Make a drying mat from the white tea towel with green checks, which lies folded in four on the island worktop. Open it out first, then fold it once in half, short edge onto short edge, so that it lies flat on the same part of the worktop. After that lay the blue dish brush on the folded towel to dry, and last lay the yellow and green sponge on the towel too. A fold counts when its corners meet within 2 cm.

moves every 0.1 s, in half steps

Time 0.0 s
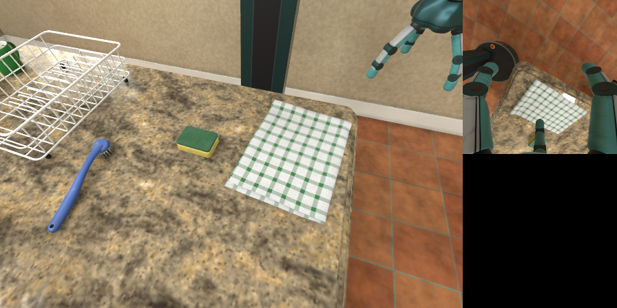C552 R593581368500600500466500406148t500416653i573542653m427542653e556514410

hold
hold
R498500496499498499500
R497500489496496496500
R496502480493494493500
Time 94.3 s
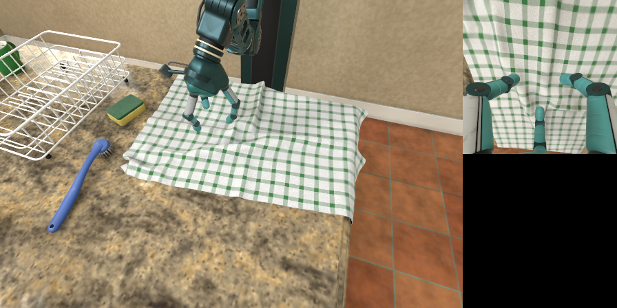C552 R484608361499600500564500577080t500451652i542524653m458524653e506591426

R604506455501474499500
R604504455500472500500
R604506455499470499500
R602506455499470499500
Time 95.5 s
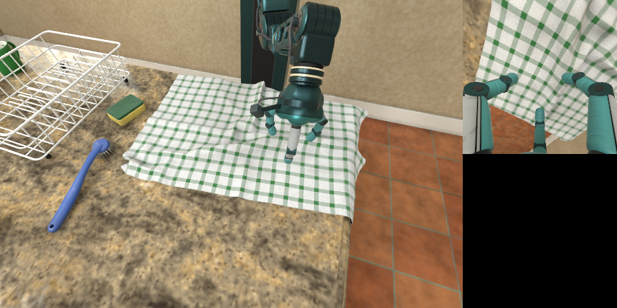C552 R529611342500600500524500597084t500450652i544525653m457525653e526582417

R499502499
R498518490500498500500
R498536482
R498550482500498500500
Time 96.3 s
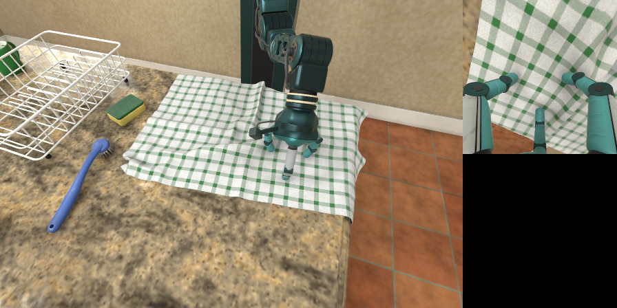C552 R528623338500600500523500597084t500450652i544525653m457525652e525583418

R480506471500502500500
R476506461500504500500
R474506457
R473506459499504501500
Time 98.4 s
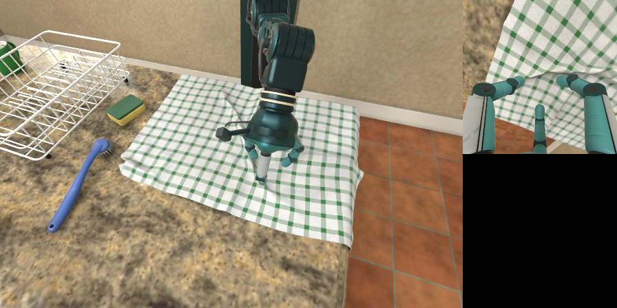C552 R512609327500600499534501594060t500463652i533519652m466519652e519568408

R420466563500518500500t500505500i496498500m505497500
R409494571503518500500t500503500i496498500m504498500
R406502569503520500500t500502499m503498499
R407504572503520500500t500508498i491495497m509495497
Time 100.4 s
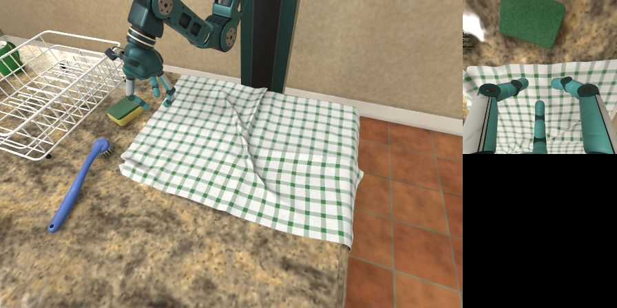C552 R442609381500600500577500564046t500469653i527515652m473515652e485592436

R493540505
R495536506500502500500
hold
hold
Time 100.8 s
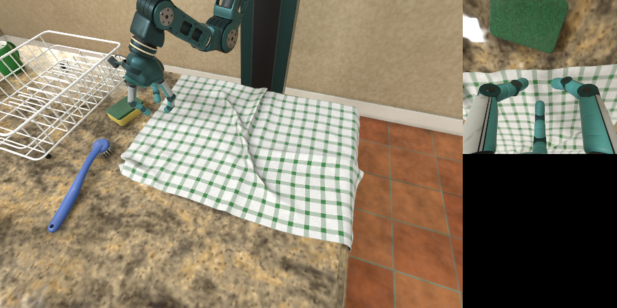C552 R441615382500600500578500563046t500469653i527515652m473515652e486594438

R500502500
R499522501
R497542503500502500500
R499544501
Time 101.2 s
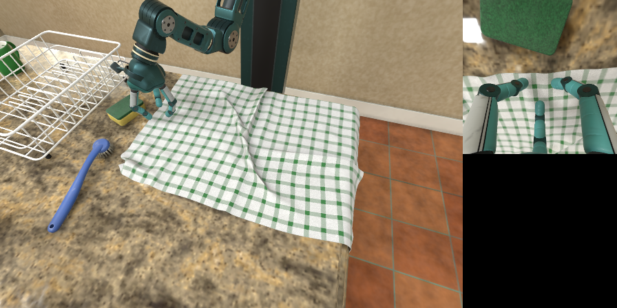C552 R441620382500600500578500563046t500469653i527515652m473515652e487595440

R500532500
R500516500
R500506500
hold
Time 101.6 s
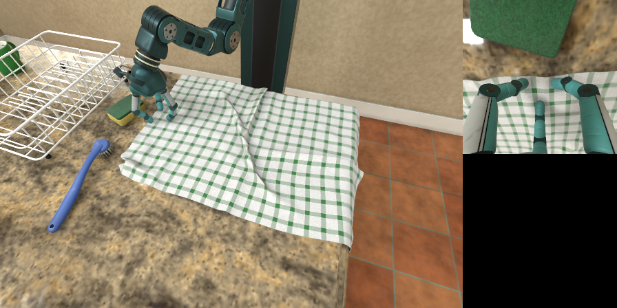C552 R441623382500600500578500562045t500469652i527515652m473515652e488596441

hold
Rt500505500i497498500m504498500
hold
Rt500505500
Rt500505500i497498500m504498500
Rt500505500m504498500
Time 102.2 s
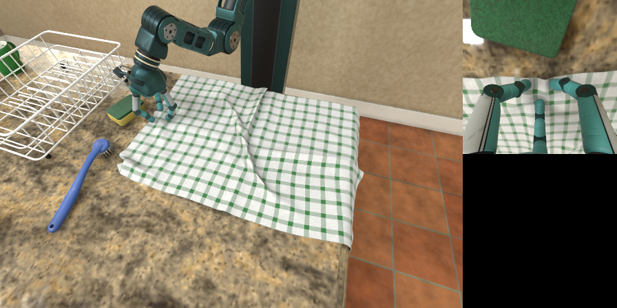C552 R441623382500600500578501562036t500475652i523514652m477513652e488596441

Rt500505500i497498501
Rt500504500i497498501m504498500
Rt500504500m504498500
Rt500504500i496498500m504498500
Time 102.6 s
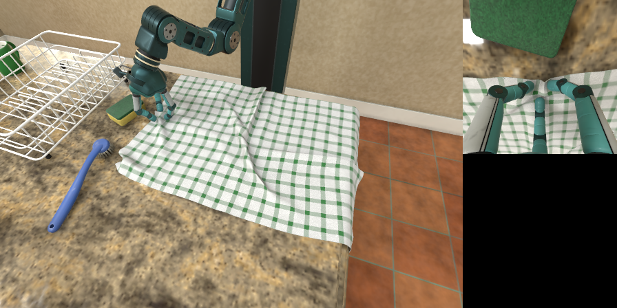C552 R441623382500600500578501562027t500481652i520511652m481511652e488596441

Rt500504500i496498500m504498500
Rt500504500m504498500
Rt500504500i497498500m504498500
Rt500504500i497498500m504498500
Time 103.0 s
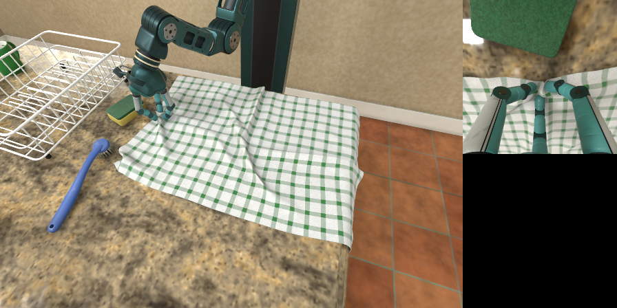C552 R441623382500600500578501562017t500485652i516509652m485509652e488596441

Rt500504500m504498500
Rt500504500i497498500m504498500
Rt500504500m504498500
Rt500504500i497498500m504498500
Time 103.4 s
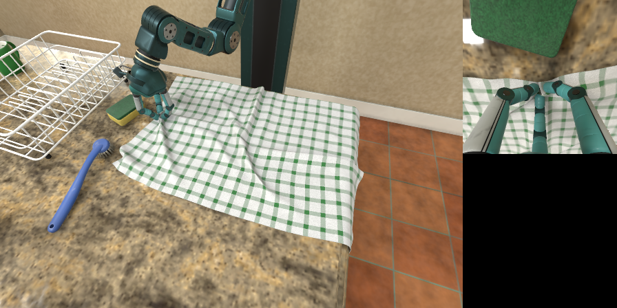C552 R441623382500600499578501562010t500489652i513508652m488507653e488596441

Rt500505500i496498500m505497500
Rt500504499m501499499
Rt500501499i495497500
hold
Rt500507497i493496496m508495496
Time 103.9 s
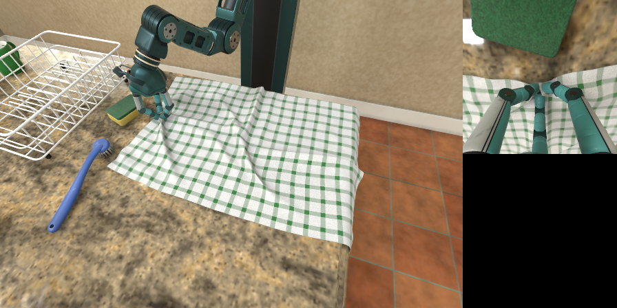C552 R441623382500600500578501562008t500490653i511506653m488507653e488596441

Rt500518490i481489486m521488486
Rt500528482i470483474m532482474
Rt500531479i467481471m534480470
Rt500530479
hold
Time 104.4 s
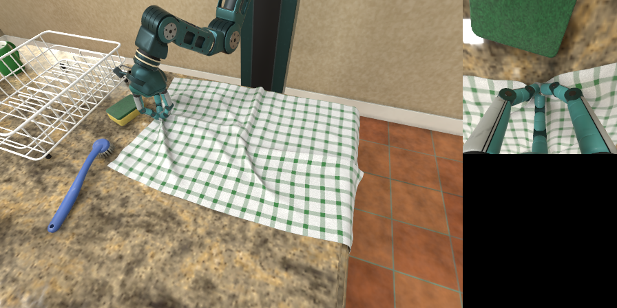C552 R441623382500600500578501562003t500491652i509505651m491505651e488596441

hold
R499488501
R496470502
R490458502
R485458505m532482472
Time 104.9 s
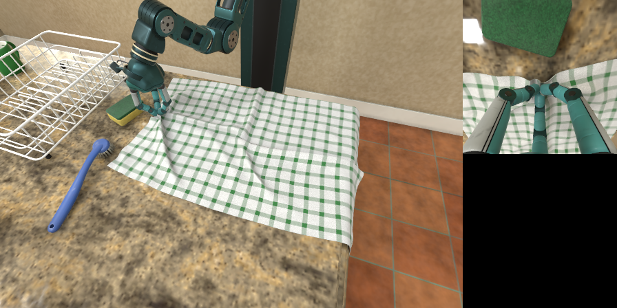C552 R440618382500600500578500563002t500491652i508505651m492505651e487595439

R479460508500502500500
R474464511500504500500
R471470511501504499500
R471476511501504499500
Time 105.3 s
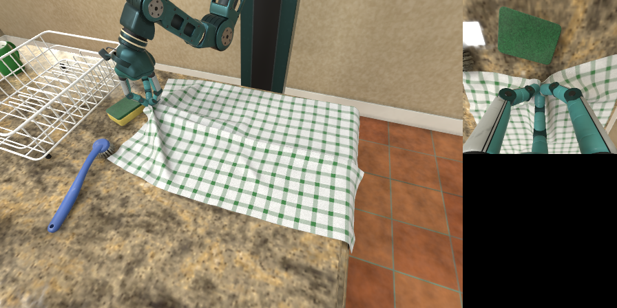C552 R435611384500600500579500561002t500491652i508505651m492505651e482591438

R480484506
hold
hold
hold
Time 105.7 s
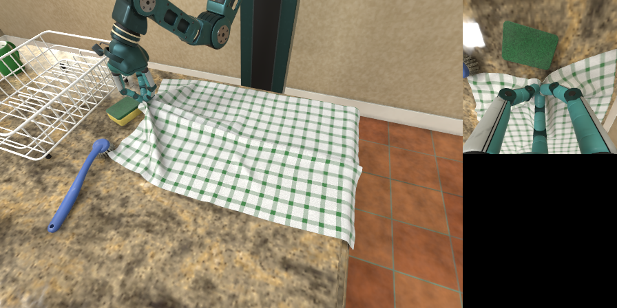C552 R433609385500600500580500560002t500491652i508505651m492505651e480590437

hold
hold
hold
R515480495493500505500
R531460490489500509500
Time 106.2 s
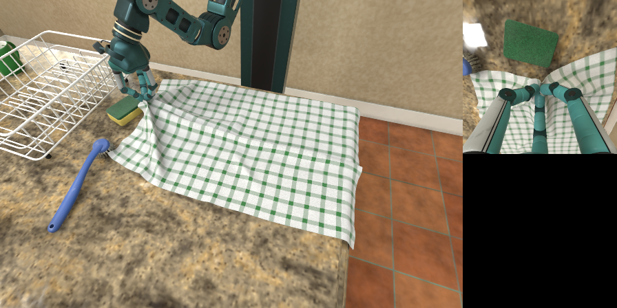C552 R434606384498600497580503560002t500491652i508505651m492505651e481590437

R545444487485498510500
R550438484485498510500
R555436482485498510500
R556438481488498508500
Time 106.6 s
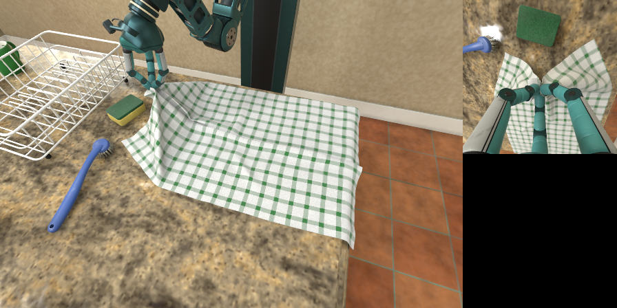C552 R443595381491599488579514560002t500491652i508505651m492505651e486591435

R556440481490498505500
R557440479492498503500
R559444478492498503500
R563446476492498500500
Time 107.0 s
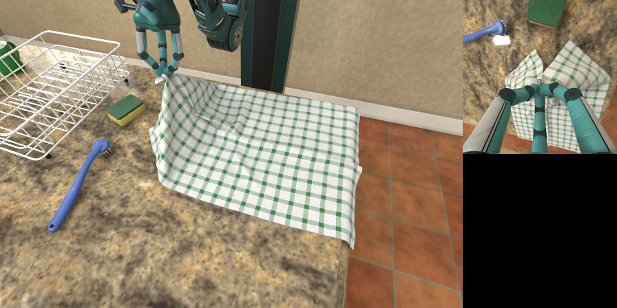C552 R456582377488597480577522560002t500491652i508505651m492505651e490588428

R566454476493496499500
R570460475493496499500
R574470473493496499500
R577478473493496496500
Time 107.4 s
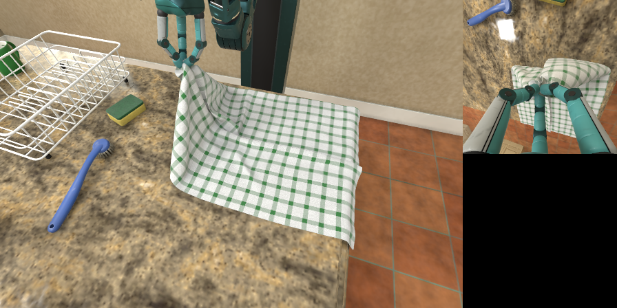C552 R471574371489596474576525560002t500491652i508505651m492505651e497584422

R577484473493496496500
R578484472493496496500
R578486472494496497500
R577488473494496497500
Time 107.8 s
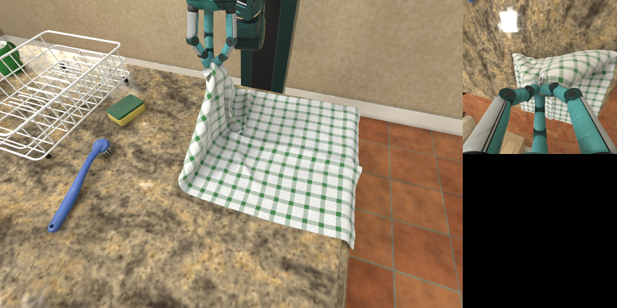C552 R487571365492595470575526561002t500491652i508505651m492505651e507583418

R567490475494496497500
R554490480494496497500
R532494489
hold
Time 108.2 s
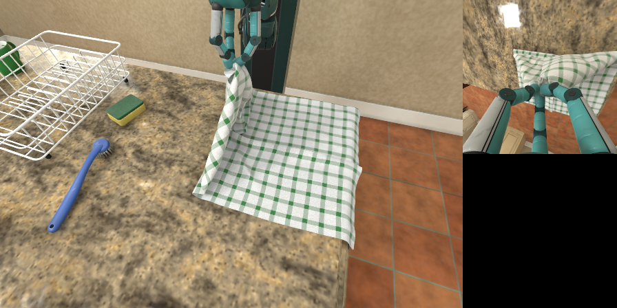C552 R497570362494594467574527562002t500491652i508505651m492505651e514582416

hold
hold
hold
hold
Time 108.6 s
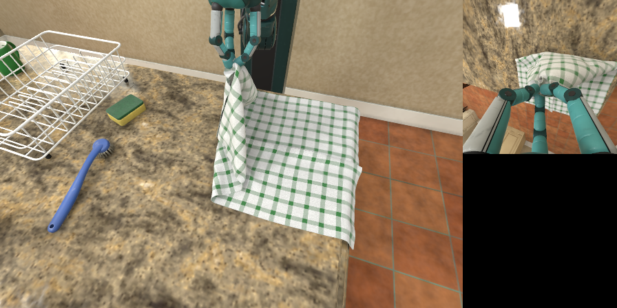C552 R496570362494594467574527562002t500491652i508505651m492505651e514582416

hold
hold
hold
hold
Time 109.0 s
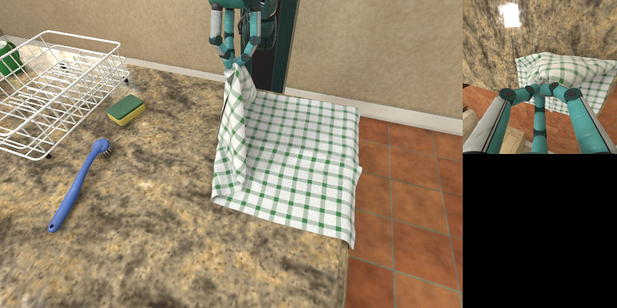C552 R496570362494594467574527562002t500491652i508505651m492505651e514582416

hold
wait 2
R518508492501500499500
R539516484503498497500
R556522478506498497500
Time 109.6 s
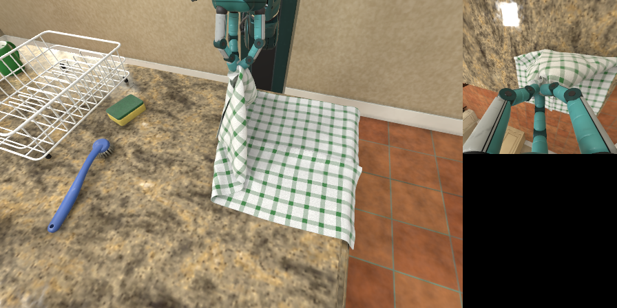C552 R500571360495594468574525563002t500491652i508505651m492505651e516582417

R561522478506498497500
R561524478507498495500
R559526478507498495500
R557530477507498495500
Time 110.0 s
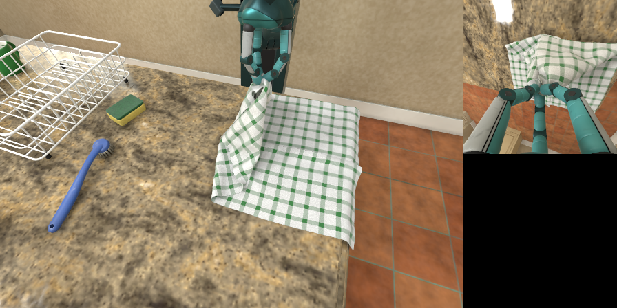C552 R512577356498596472574520565002t500491652i508505651m492505651e523582417

R556534478507498495500
R553538481508500497500
R552540482510498498500
R549544483511498500500
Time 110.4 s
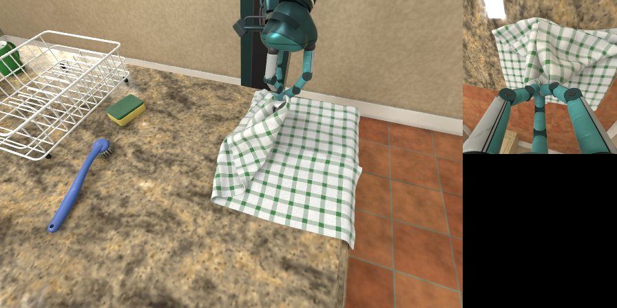C552 R523584352500598478573515566002t500491652i508505651m492505651e529582417

R545546481513498498500
R542548481513500498500
R540548483511500500500
R539548484508500500500
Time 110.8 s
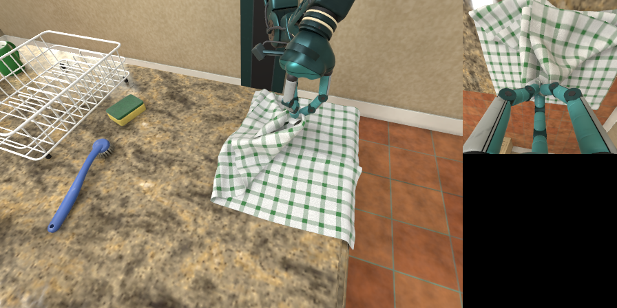C552 R532594348501599488573508568002t500491652i508505651m492505651e533580417

R536548487508500500500
R532546489508500500500
R529546489508500500500
R526544489506502500500
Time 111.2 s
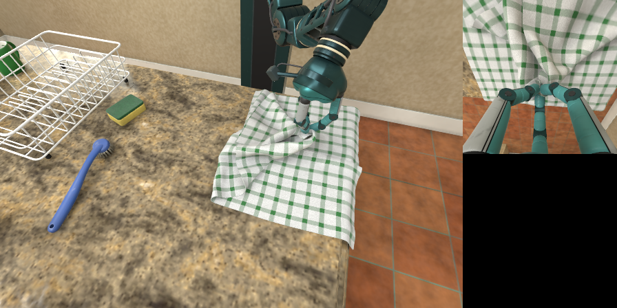C552 R539604346501600494573504568002t500491652i508505651m492505651e536579417

R526544489506502500500
R525542491
R525542491504502501500
R524542492504502501500
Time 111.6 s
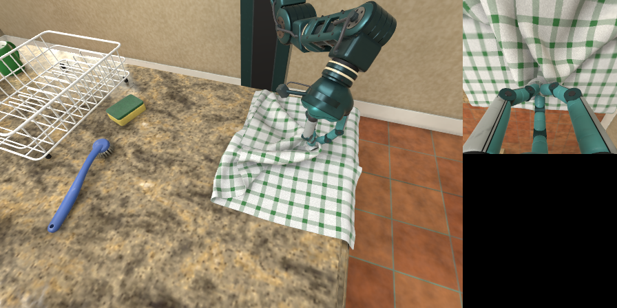C552 R544613344500600498574501567002t500491652i508505651m492505651e539578417

R521536492504502501500
R513522495503500500500
hold
hold
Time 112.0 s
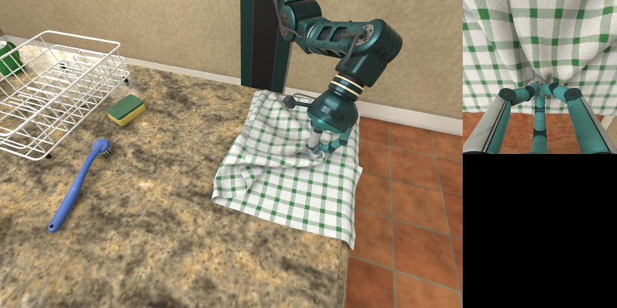C552 R547618343500600500574500567002t500491652i508505651m492505651e540576416

hold
hold
hold
R510508498
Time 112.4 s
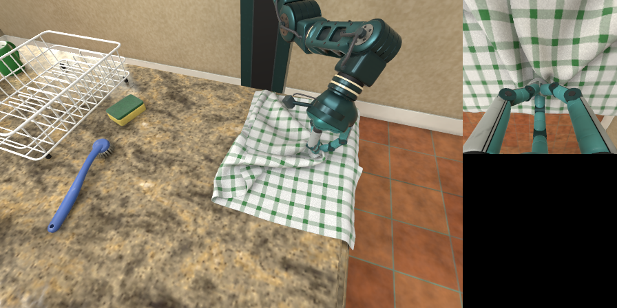C552 R547618343500600500574500567002t500491652i508505651m492505651e540576416

R520514496
R527518495
R524516495t500529480i470483474m531482473
R515510498t500518487i479488483m521488483
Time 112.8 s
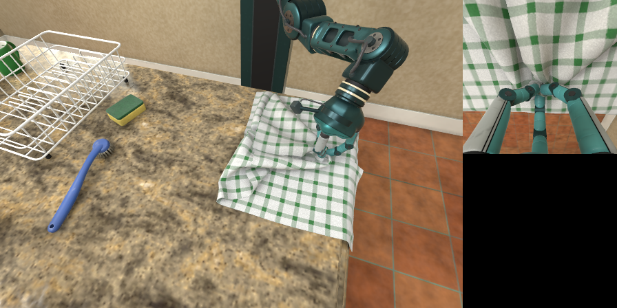C552 R551621342500600500574500567002t500491652i508505651m492505651e543574415

R506504500t500496497i500500497m500500497
R500502500t500480500i516509501m484509501
Rt500478501i519511503m481511503
Rt500478502i521512504m480511503
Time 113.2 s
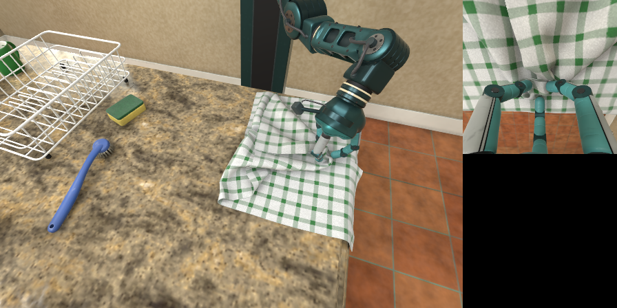C552 R552622342500600500574500567035t500473652i521512652m478513652e543574415

Ri515508502m491505502
Rt500493500i510506501m498501500
Rt500497500i503502500
Rt500509498i488493497m510494496
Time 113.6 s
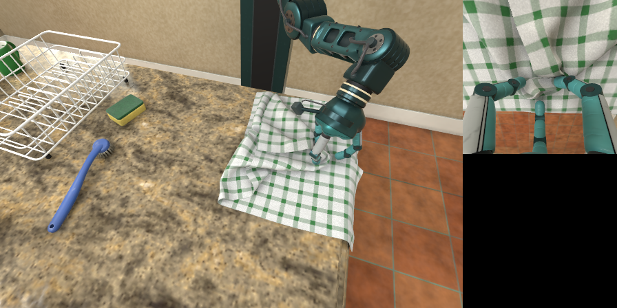C552 R552622342500600500574500567051t500465652i531518652m473515652e543574415

Rt500520494i475486490m521488490
Rt500528489i466480481m530483482
Rt500521491i474485485m523487486
Rt500508498i491495497m508495497
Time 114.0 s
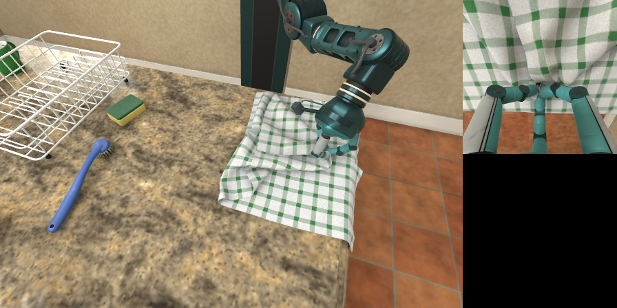C552 R552622342500600500574500567004t500486645i508504643m492504643e543574415

Rt500499503i499499503m501500503
Rt500497504i502501504m498501504
Rt500496503i503502504m496502504
R500484500t500497502i503502503
